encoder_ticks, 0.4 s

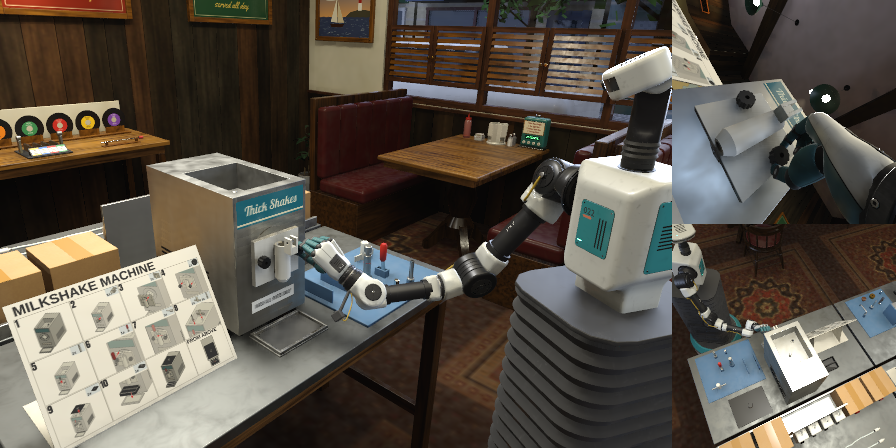R joints 22 18 66 -126 -47 98, 614 -419 216, 51 -86 0, 43 25 87, 15, tips 15 26 125, 15 67 126, 7 45 70, -10 42 62, -22 41 56. Torso joints 336. Base. Camera 901 741 759, -29 -88 -36, -95 30 3
2293,2251,2794,620,1516,3169,15,15,26,125,15,67,126,7,45,70,-10,42,62,-22,41,56,336,0,0,2048

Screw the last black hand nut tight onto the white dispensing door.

2294,2251,2792,621,1516,3169,18,3,25,125,25,68,126,7,45,69,-10,42,62,-21,41,56,336,0,0,2048
